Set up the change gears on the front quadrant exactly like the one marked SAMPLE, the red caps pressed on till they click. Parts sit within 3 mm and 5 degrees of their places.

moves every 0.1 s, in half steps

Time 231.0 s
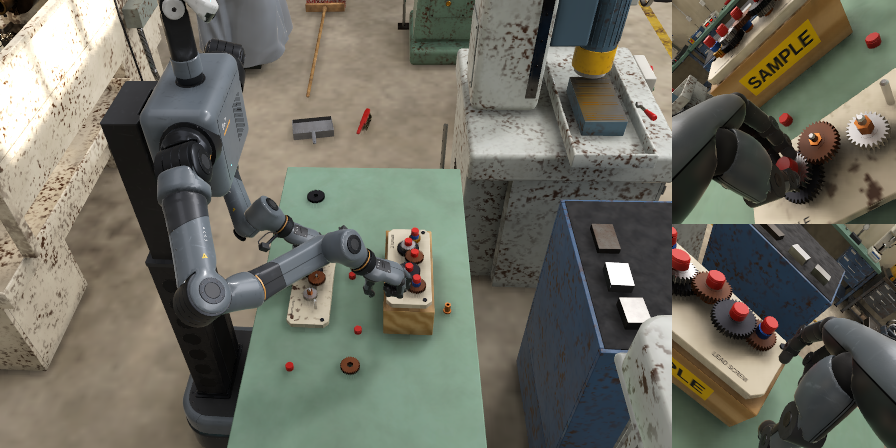C544 R517801493500600500600500504043t517506620i527587621m506544575r487540567e424732436 L465827543505600503400505503009t516467623i525441624m506441624r486458557e396773622

hold
L498508499
L498504499
hold
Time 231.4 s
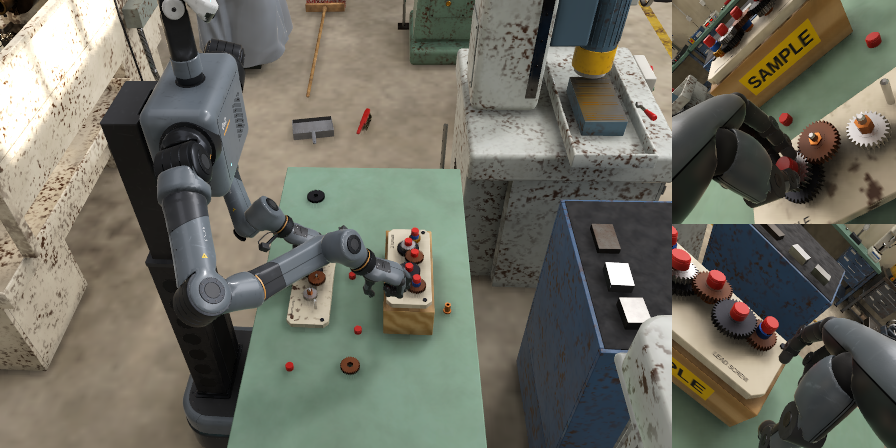C544 R517801493500600500600500504043t517506620i527587621m506544575r487540567e424732436 L465827543505600503400505503009t516467623i525441624m506441624r486457556e395773621

hold
hold
L498502499t503481493i499510496m500511495
Lt500501500i500501500m500501500
L498500499i500499500m500499500
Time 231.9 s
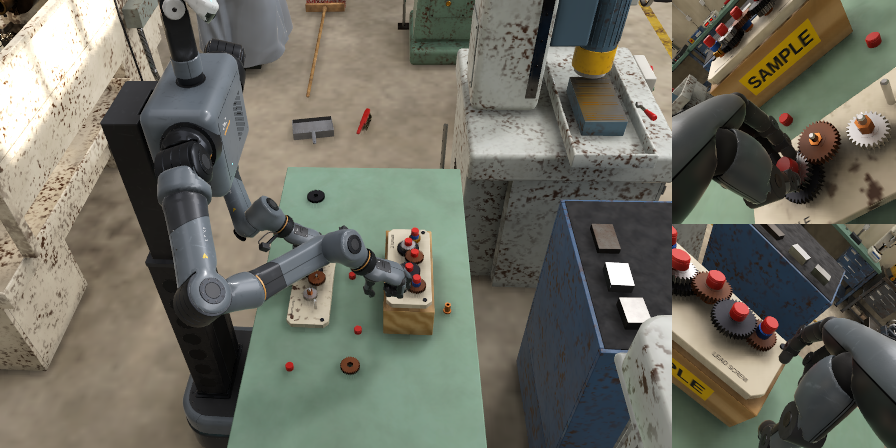C544 R517801493500600500600500504043t517506620i527587621m506544575r487540567e424732436 L465827543505600503400505503012t516468623i525440624m506440625r486457556e395773621

Lt500501500i500499500m500499500
L498498499t500501500i500498500m500498500
L500492500t500502500i500498500m500498500
L500482500t500508500i501491500m500492499r500502504
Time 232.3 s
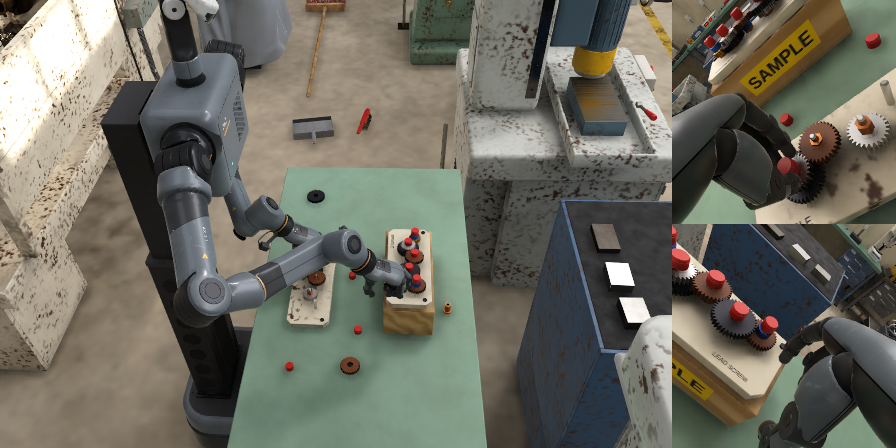C544 R517801493500600500600500504043t517506620i527587621m506544575r487540567e424732436 L465826543505600503400505504017t516470623i525437625m506437625r486457556e395773621

L500470500t501510500i501486500m500487499r500503506
L500460500498500504500i501489500m500490499r500502507
L499454502498500506500i500496500m500495500r500501506e496500498
L501462503498500506500r500500505e499502497
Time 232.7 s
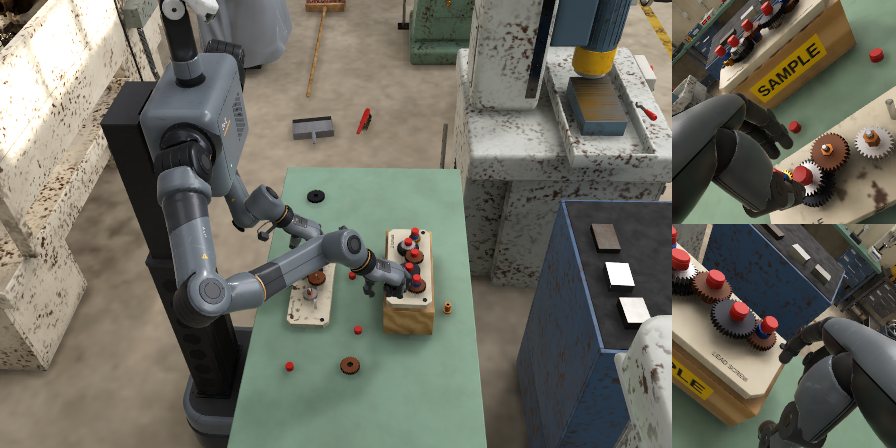C544 R517801493500600500600500504043t517506620i527587621m506544575r487540567e424732436 L465817543502600501400502504037t517479623i526426625m506426624r487460564e394773621

L502474501498500504500m500501500e499502497
Li500501500
L500496500499500502500
hold
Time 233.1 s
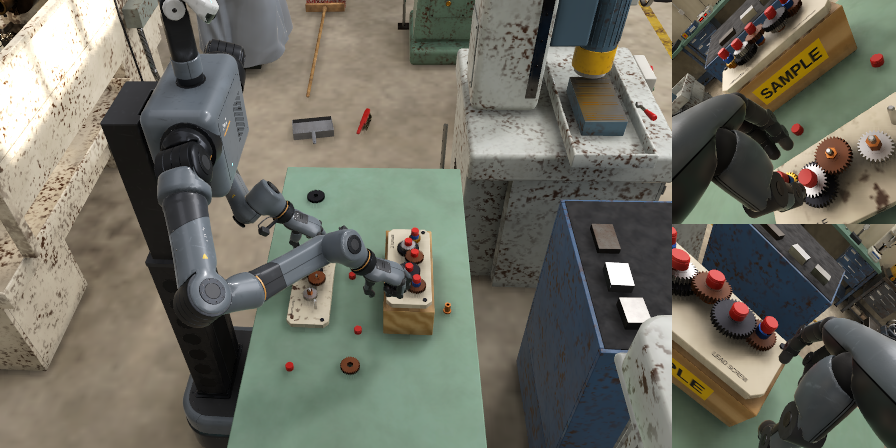C544 R517801493500600500600500504043t517506620i527587621m506544575r487540567e424732436 L465815543500600501400500504037t517480623i526427625m506427624r487460566e394773621

hold
B500500499
B500500492
B500500479
L499500497 B500500463
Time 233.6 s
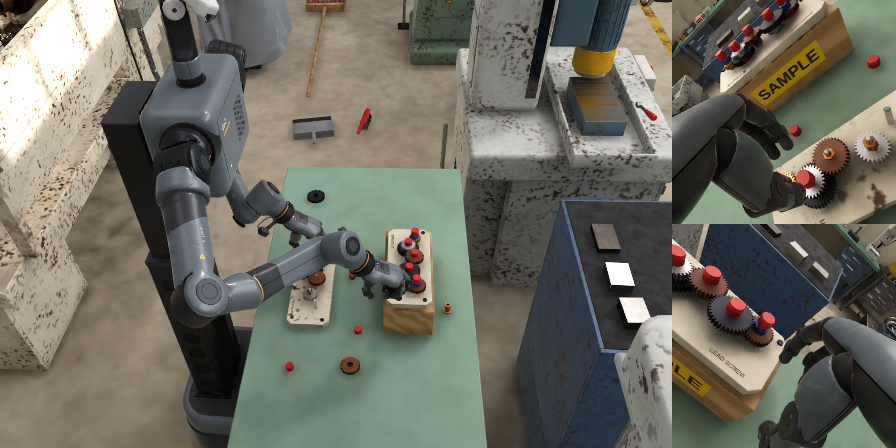C544 R516801491500600500600500502043t517506620i527587621m506544575r487540567e421732435 L465815542500600500400500506037t517480623i526427625m506427624r487460566e395773621

R497500497 B500500450
B500500439
R497500497 B500500432
B500500427
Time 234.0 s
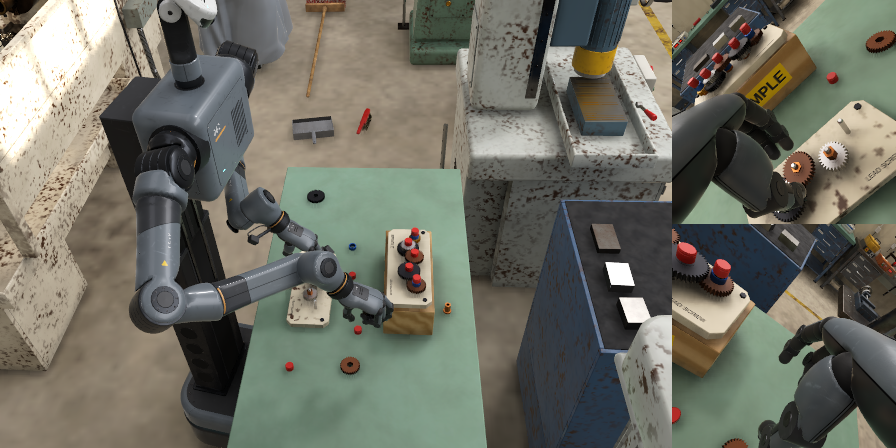C544 R502801470500600500599500485043t517506620i527587621m506544575r487540567e400732432 L461815529500600501403500523037t517480623i526427625m506427624r487460566e406773619

B500500426
B500500428
B500500433
B500500441
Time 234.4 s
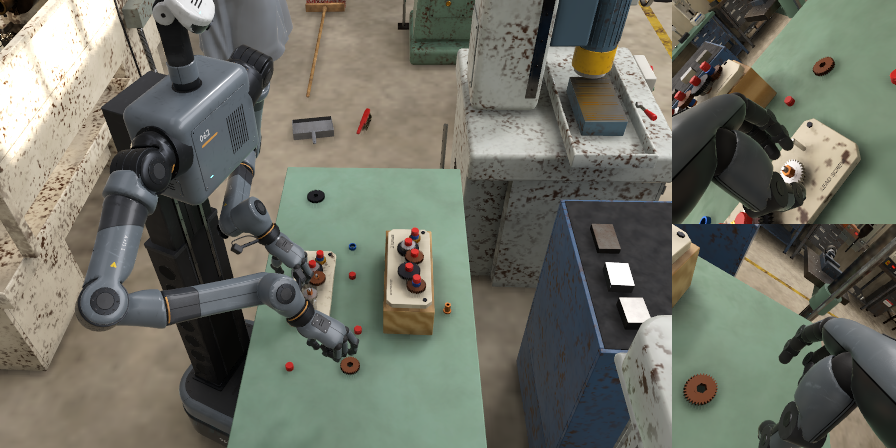C544 R481801449500600500593500464043t517506620i527587621m506544575r487540567e372732434 L453815516501600500410500543037t517480623i526427625m506427624r487460566e419773615

B500500452
B500500466
R504500502 B500500481
hold
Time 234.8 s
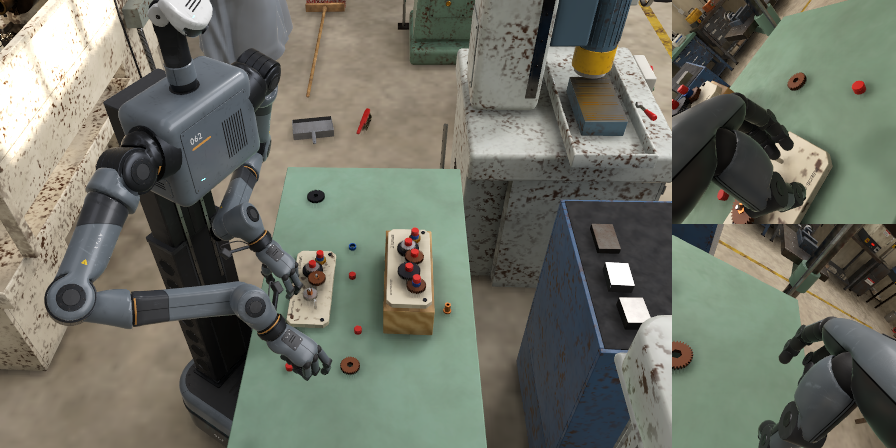C544 R468801440500600500589500454043t517506620i527587621m506544575r487540567e359732437 L448815510501600500415500553037t517480623i526427625m506427624r487460566e425773612

R503500503
hold
hold
hold
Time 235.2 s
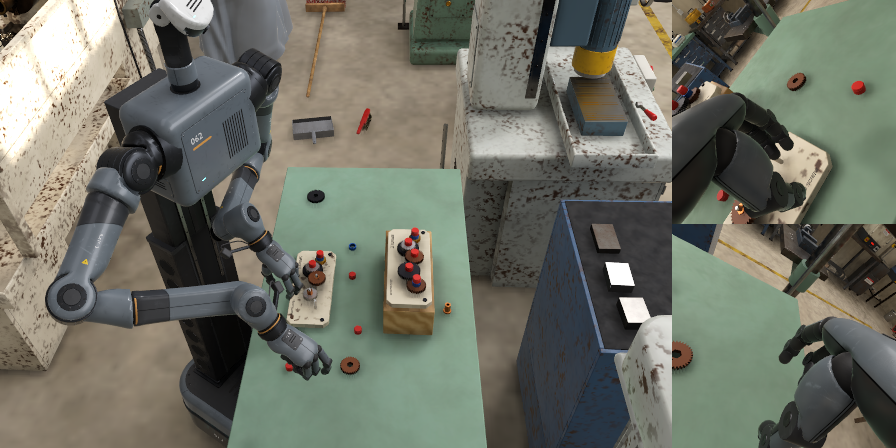C544 R468801441500600500589500454043t517506620i527587621m506544575r487540567e359732437 L448815510501600500415500553037t517480623i526427625m506427624r487460566e425773612

hold
R500508500e500508500 L500508500e500508500
R500524500e500524500 L500524500e500524500
R500538500e500538500 L500538500e500538500
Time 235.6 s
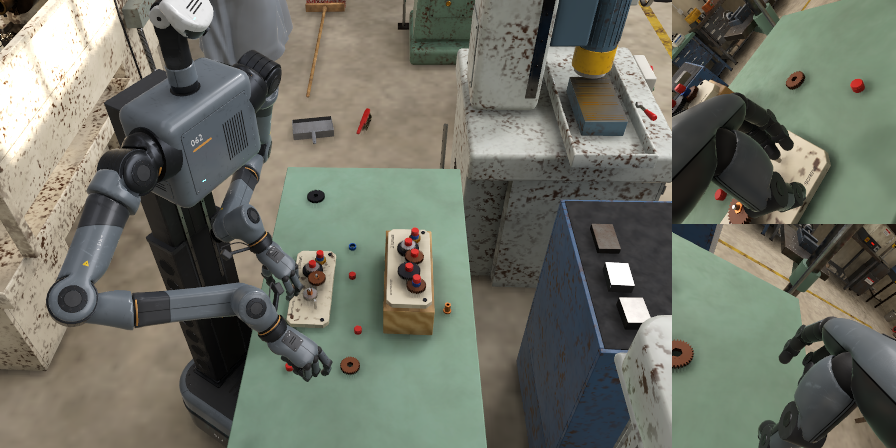C544 R468804441500600500589500454043t517506620i527587621m506544575r487540567e359735437 L448817510501600500415500553037t517480623i526427625m506427624r487460566e425776612

R500544500e500544500 L500544500e500542500
R500542500e500542500 L500542500e500542500
R500532500e500534500 L500532500e500536500
Le500520500
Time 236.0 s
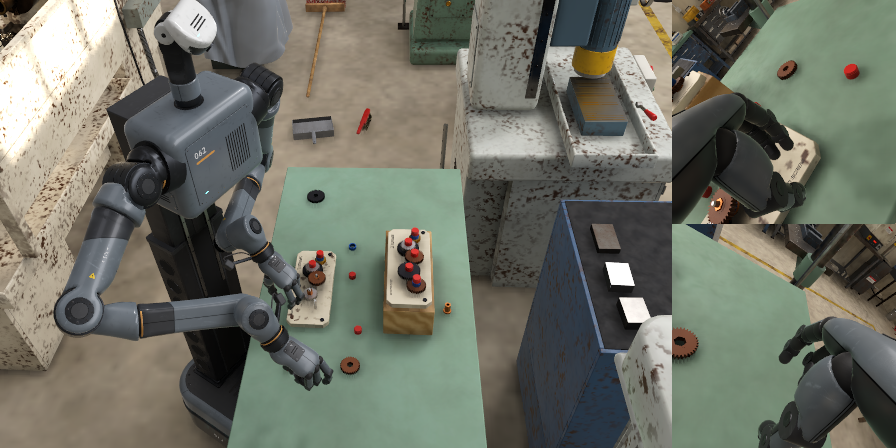C544 R468812441500600500589500454043t517506620i527587621m506544575r487540567e359743437 L448826510501600500415500553037t517480623i526427625m506427624r487460566e425784612

hold
hold
hold
hold
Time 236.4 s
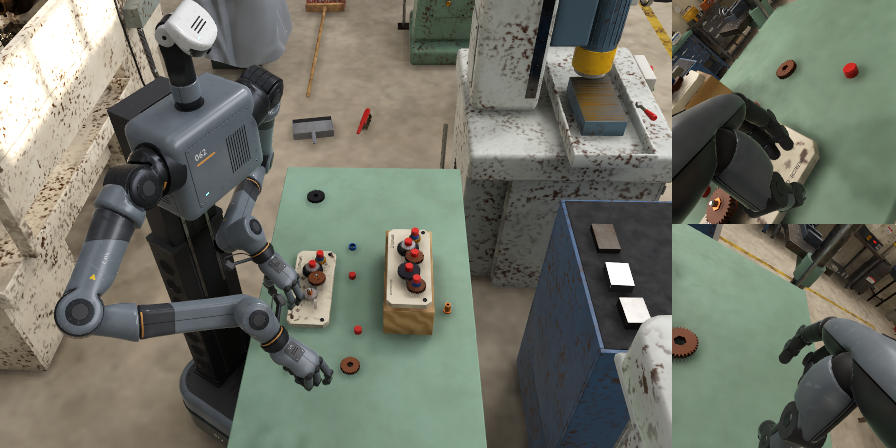C544 R468812441500600500589500454043t517506620i527587621m506544575r487540567e359744437 L448826510501600500415500553037t517480623i526427625m506427624r487460566e425785612

Le523504501
Le566510498
Le598510494
Le608506487
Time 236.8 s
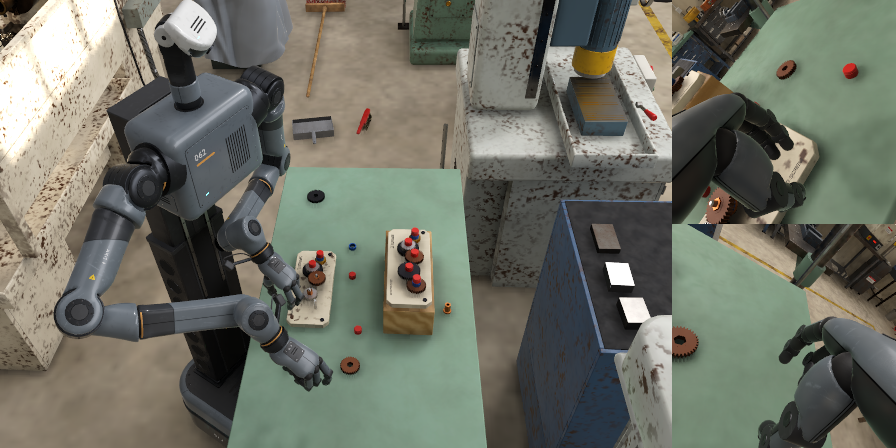C544 R468812441500600500589500454043t517506620i527587621m506544575r487540567e359744437 L448826510501600500415501553037t517480623i526427625m506427624r487460566e437786612

Le605498482
Le602492474
Le598486468
Le595480464
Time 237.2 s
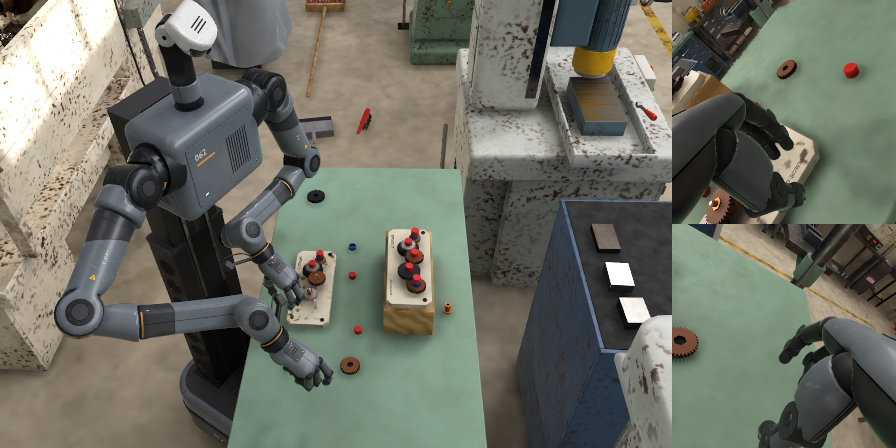C544 R468812441500600500589500454043t517506620i527587621m506544575r487540567e359744437 L448826510501600500415501553037t517480623i526427625m506427624r487460566e459785607

Le591474458
Le587468454
Le579464451
Le575460447
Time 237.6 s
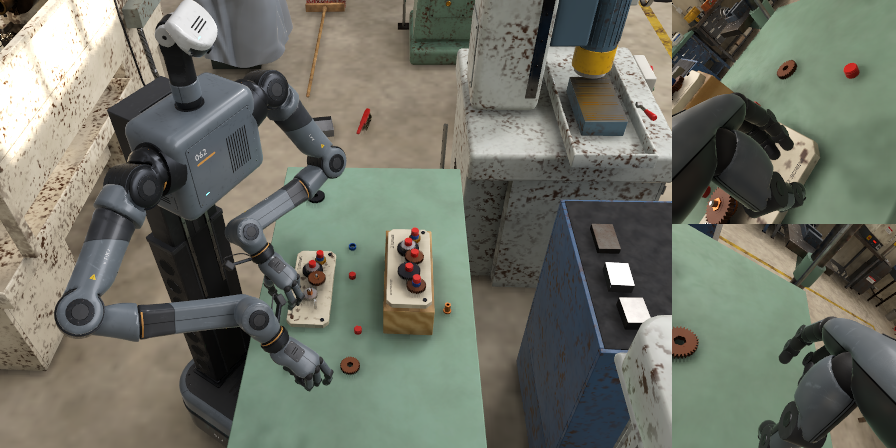C544 R469812441500600500589500454043t517506620i527587621m506544575r487540567e359744437 L448826510501600500415501553037t517480623i526427625m506427624r487460566e478778597

Le570454443
Le565448439
Le557444437
Le550442434
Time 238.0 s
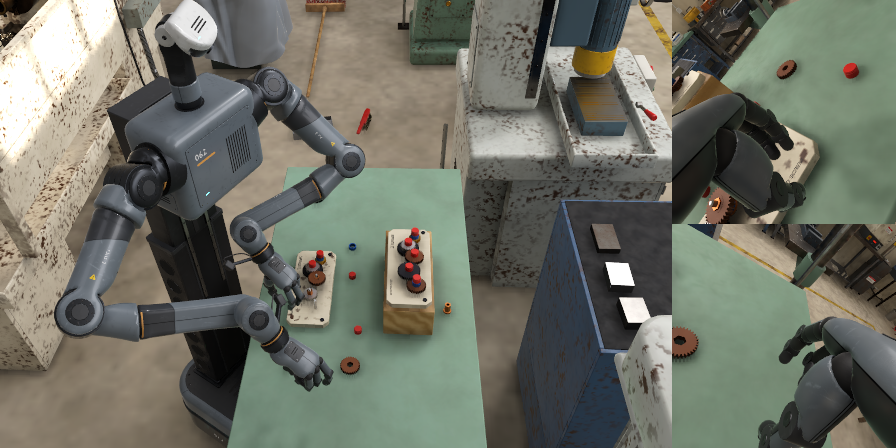C544 R469812441500600500589500454043t517506620i527587621m506544575r487540567e359744437 L448826510501600500415501553037t517480623i526427625m506427624r487460566e492768584

Le544438432
Le537434429
Le528430425
Le519426424
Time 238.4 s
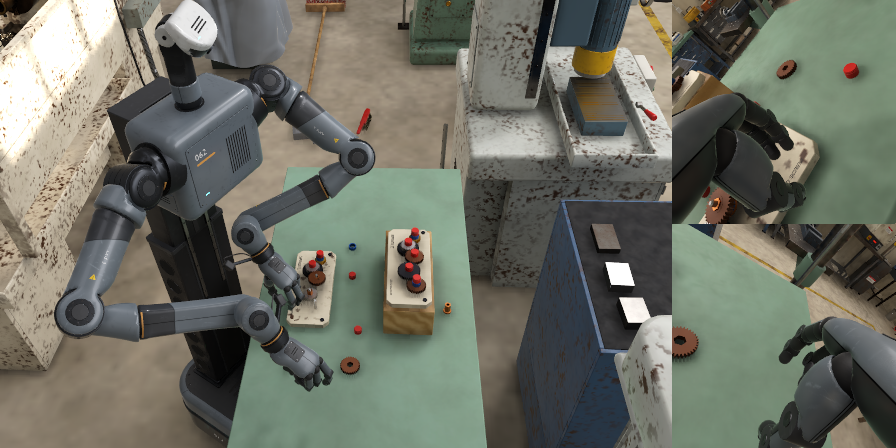C544 R468812441500600500589500454043t517506620i527587621m506544575r487540567e359744437 L448826510501600500415501553037t517480623i526427625m506427624r487460566e500754569

Le510424424
L500494500e503428432
L500478500e504448460
L500458500e509466489
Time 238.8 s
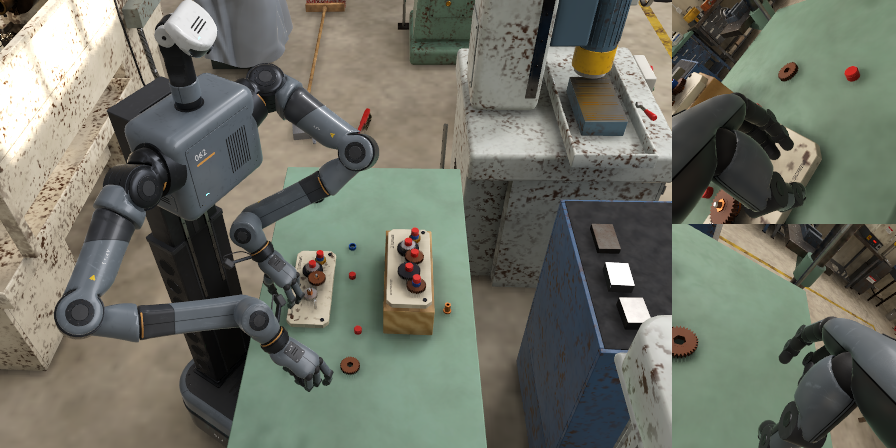C544 R468813441500600500589500454043t517506620i527587621m506544575r487540567e359744437 L448823510501600500415501553037t517480623i526427625m506427624r487460566e501739556

L501438503e516470504
L506424502499502502500e521460511
L520412500498506504500e532442527
L538410499497508507500e546440561
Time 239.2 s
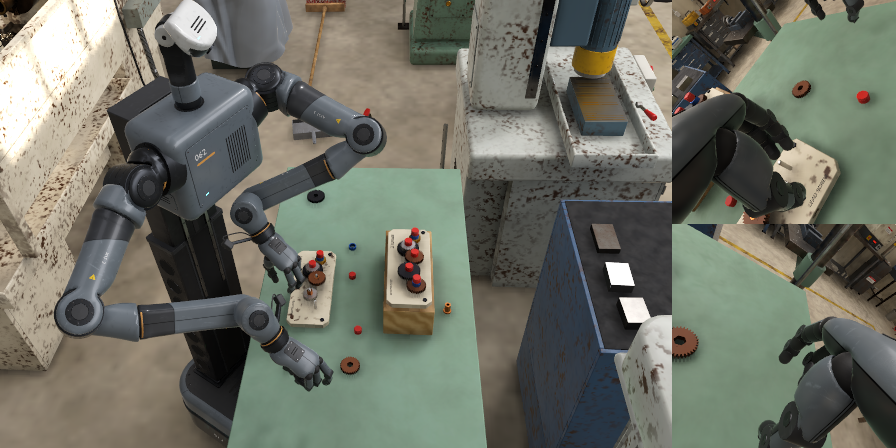C544 R468812441500600500589500454043t517506620i527587621m506544575r487540567e359744437 L451806510498600499416499555037t517480623i526427625m506427624r487460566e506730559

L568432498497510507500
L595458501495510507500
L611476499494510508500
L613488500496510509500e520438617
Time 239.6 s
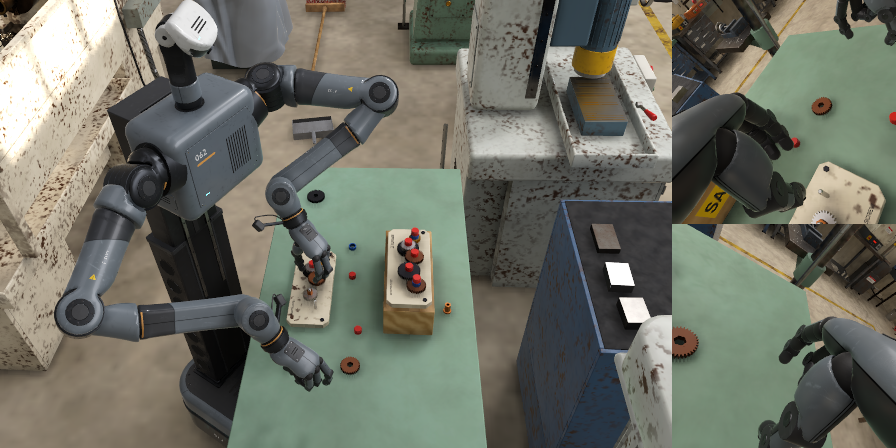C544 R469812441500600500589500454043t517506620i527587621m506544575r487540567e359744437 L471798509492600496421496561037t517480623i526427625m506427624r487460566e516716581

L614492498494510508500e505444606
L614494498494510508500e494452591
L616494499495510507500e491458579
L616494499495510507500
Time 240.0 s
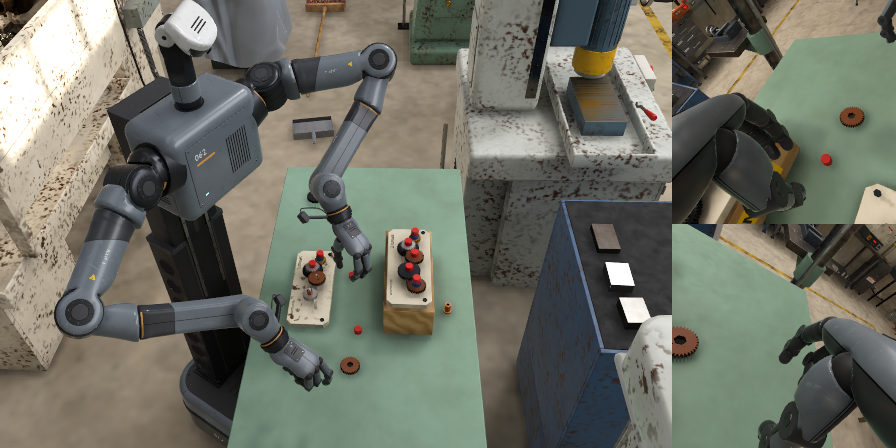C544 R468812441500600500589500454043t517506620i527587621m506544575r487540567e359744437 L496796509486599494426494567037t517480623i526427625m506427624r487460566e515705601

L616492497494510508500
L616492499496510509500
L614492498496510509500e493470512
L612492497494510508500e495466496
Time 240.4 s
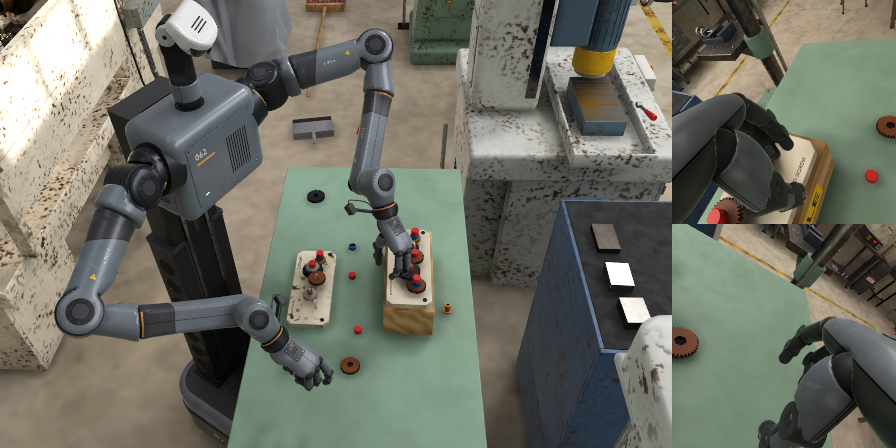C544 R468812441500600500589500454043t517506620i527587621m506544575r487540567e359744437 L520795509479597492432491573037t517480623i526427625m506427624r487460566e513699608

L612492497494508508500
R500500500 L607492500495508507500
L579494499497506503500e500474463
L548498499499504502500e500480470
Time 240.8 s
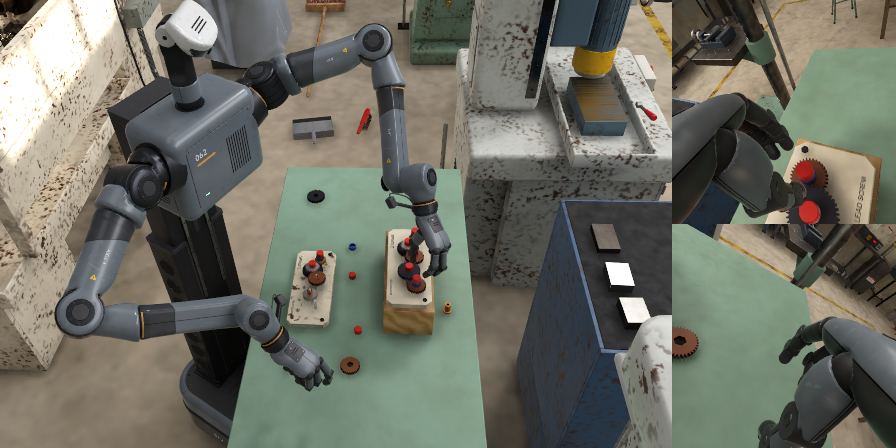C544 R469813441500600500589500454043t517506620i527587621m506544575r487540567e359744437 L540794508474596490437491577037t517480623i526427625m506427624r487460566e513692601

L532500501499502502500e499478462
L534498501499502502500e496474459
L535498500499502502500e498488469
L534500497499504502500e506522501
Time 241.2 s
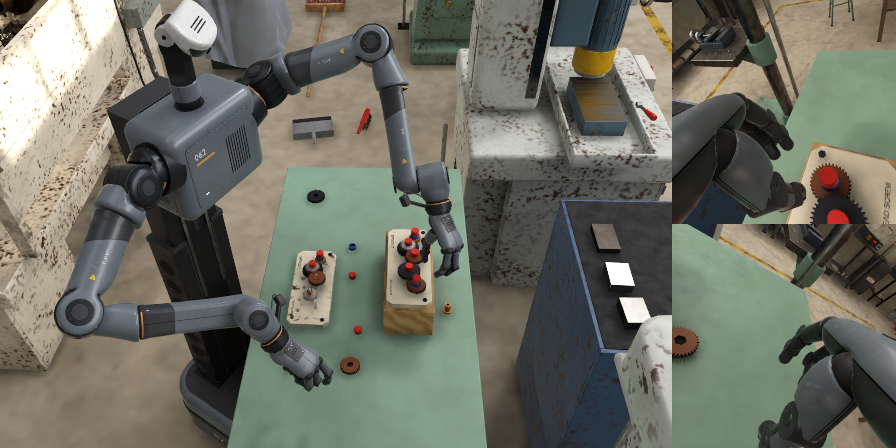C544 R468813441500600500589500454043t517506620i527587621m506544575r487540567e359744437 L547793508472595489439491578037t517480623i526427625m506427624r487460566e512688593

L546516500499504502500
L568542503498504504500
L566570504498504504500
L538598503
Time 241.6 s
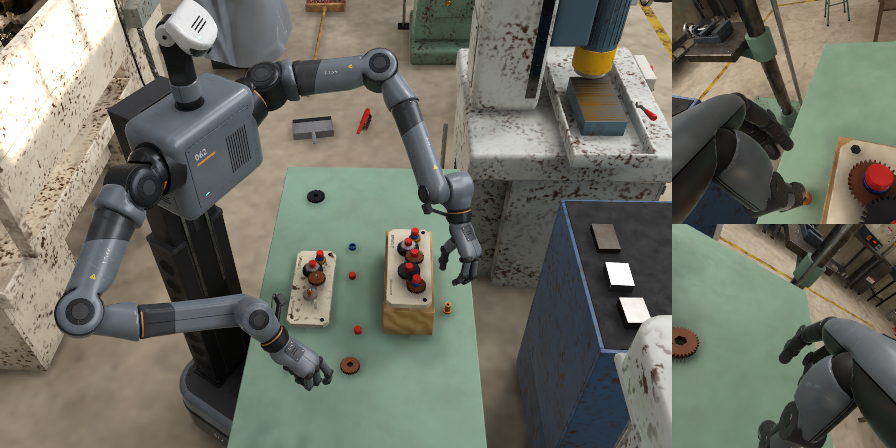C544 R469812441500600500589500454043t517506620i527587621m506544575r487540567e359744437 L559804508469594489441490580037t517480623i526427625m506427624r487460566e516706595

L512602498
L499590497e496558472
L496568498
L497548501
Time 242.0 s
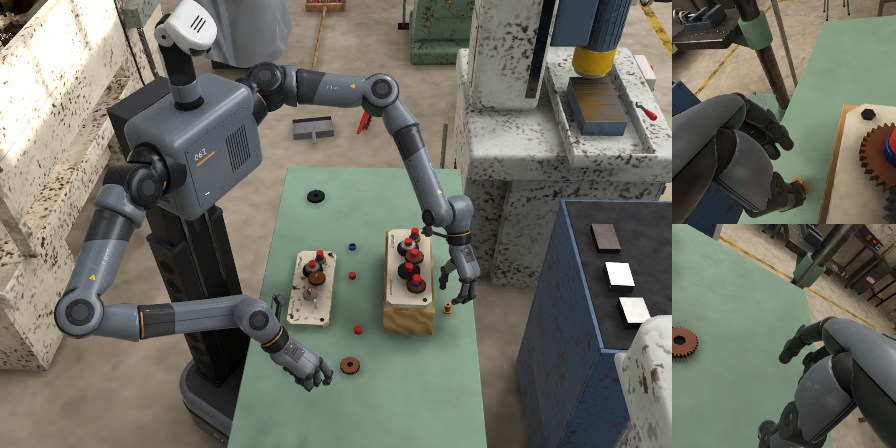C544 R468813441500600500589500454043t517506620i527587621m506544575r487540567e359744438 L559822508469595489441490580037t517480623i526427625m506427624r487460566e516721590

L499530502
hold
L500502500
hold
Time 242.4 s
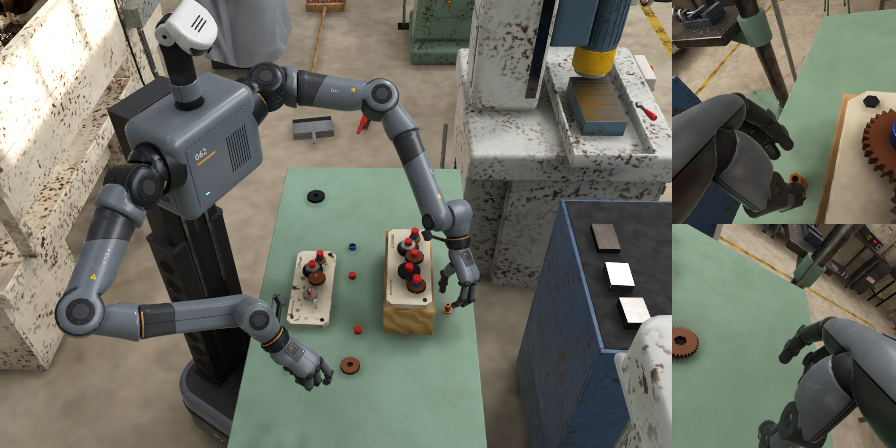C544 R469813441500600500589500454043t517506620i527587621m506544575r487540567e359744438 L559825508470595489441490580037t517480623i526427625m506427624r487460566e515724589

hold
Lt500501500i500498500m500501500
Lt500507501i501490502m500508496
Lt500519502i502479502m500521480
Lt500527500i502476500m500527462
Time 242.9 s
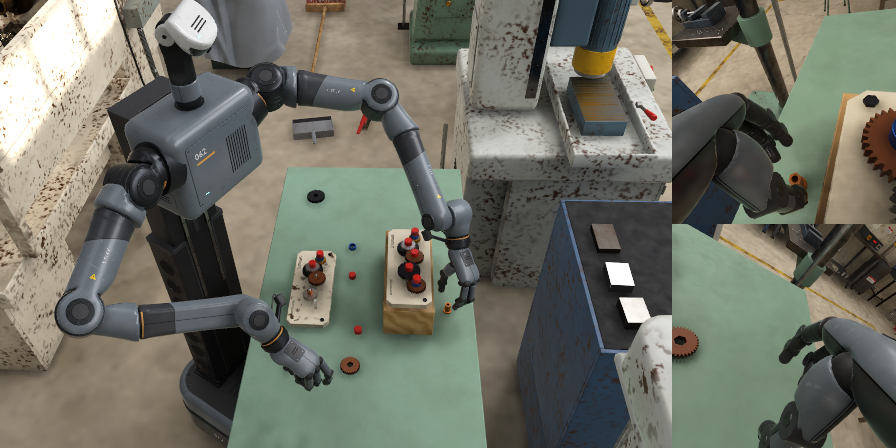C544 R469813441500600500589500454043t517506620i527587621m506544575r487540567e359744438 L559825508470595489441490580044t517487625i527417627m506437618r487460566e515724589

Lt500526497i502478497m500520457
Lm500508472
Lm500502490
Lt501507498m500500496
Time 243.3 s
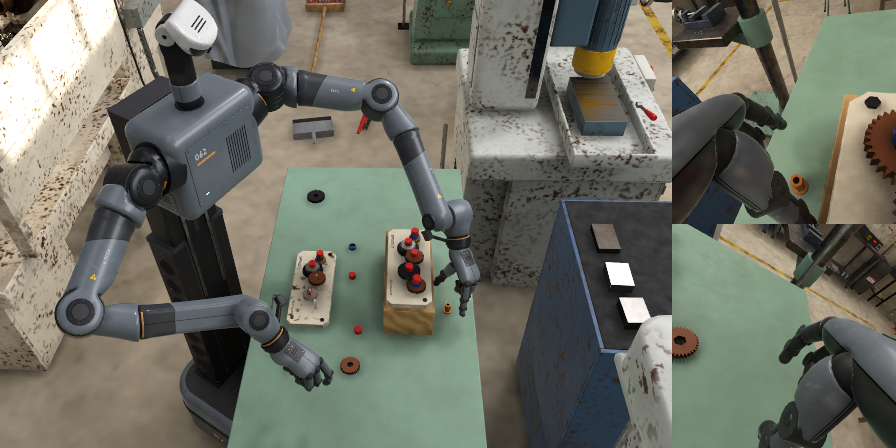C544 R469813441500600500589500454043t517506620i527587621m506544575r487540567e359744438 L560824508470595489441490580067t516508623i529395624m506456577r487460566e515724589

Lt502507498
Lt502508498
hold
Lt503503499
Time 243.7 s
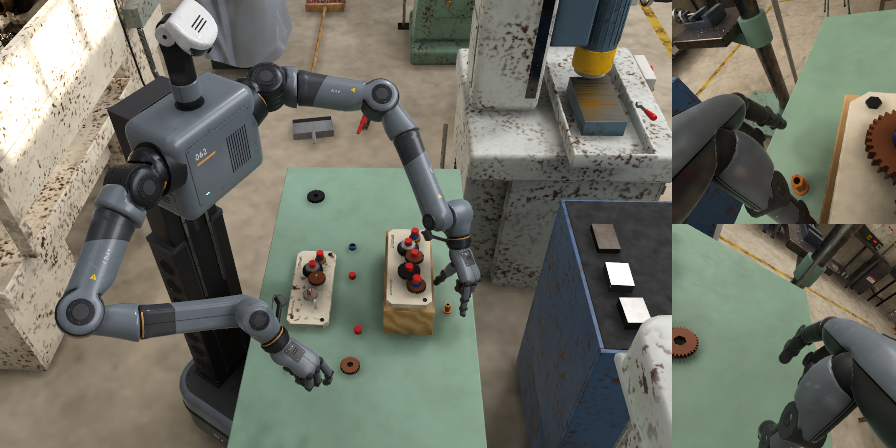C544 R469813441500600500589500454043t517506620i527587621m506544575r487540567e359744438 L560824508470595489441491580069t515510623i529395624m506456575r487460566e515724589

L495504502t502493501i500505501
L495508502500498500500t502487501i499511501
L495510502500496500500t501488501i499511501
L497510501500494500500i499512497
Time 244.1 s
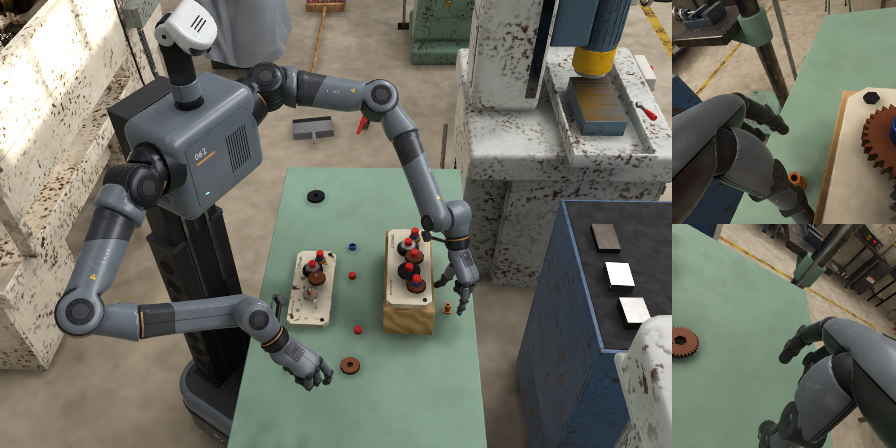C544 R468812441500600500589500454043t517506620i527587621m506544575r487540567e359744438 L559826509470595489440490580054t517501623i528405625m506456575r487460566e515724589

L500508500i499512491
L500510500500496500500i499512486
L500510500500496500500t500513497i499511487
L499508502500496500500i499510492
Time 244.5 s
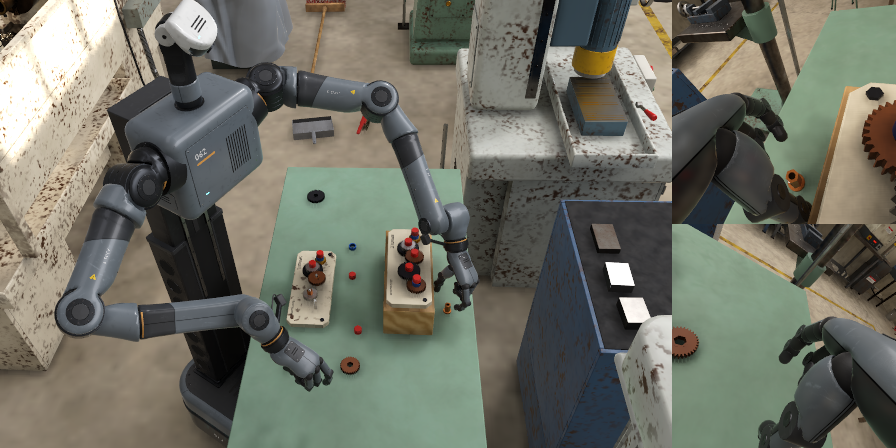C544 R469813441500600500589500454043t517506620i527587621m506544575r487540567e359744438 L559828508470595488438490578043t517497624i527420614m506456575r487460566e515724588

L498508504500496500500t500510499i499511497
L497510503500496500500t501492501i500501499
L495514502500496500500t502477500i500506497m500500498r500500498
L496514500500496500500t503461497i499512494m500500497r500500497
